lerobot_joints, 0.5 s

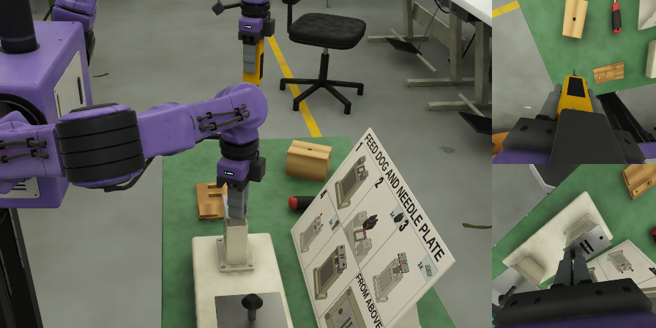R joints 122 41 60 113 83 88 -122, 449 -141 183, 0 0 -100, 36 93 0, 8. L joints 163 10 -2 100 10 -75 0, 492 309 294, 0 1 -100, -35 -94 0, 46. Torso joints 728. Base. Camera 424 -1017 812, 4 85 -52, 100 -3 2
{"right_j1.pos": 121.7, "right_j2.pos": 41.2, "right_j3.pos": 59.7, "right_j4.pos": 113.4, "right_j5.pos": 83.0, "right_j6.pos": 88.2, "right_j7.pos": -121.7, "right_grip.pos": 9, "left_j1.pos": 163.2, "left_j2.pos": 10.2, "left_j3.pos": -2.4, "left_j4.pos": 99.7, "left_j5.pos": 10.3, "left_j6.pos": -74.6, "left_j7.pos": 0.0, "left_grip.pos": 49, "t1.pos": 728.4, "forward.pos": 0.0, "left.pos": 0.0, "turn_left.pos": 0.0}

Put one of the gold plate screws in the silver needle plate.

{"right_j1.pos": 121.9, "right_j2.pos": 41.2, "right_j3.pos": 59.8, "right_j4.pos": 113.6, "right_j5.pos": 83.1, "right_j6.pos": 88.3, "right_j7.pos": -121.7, "right_grip.pos": 17, "left_j1.pos": 163.3, "left_j2.pos": 10.2, "left_j3.pos": -2.4, "left_j4.pos": 99.8, "left_j5.pos": 10.4, "left_j6.pos": -74.8, "left_j7.pos": 0.1, "left_grip.pos": 39, "t1.pos": 728.5, "forward.pos": 0.0, "left.pos": 0.0, "turn_left.pos": 0.0}
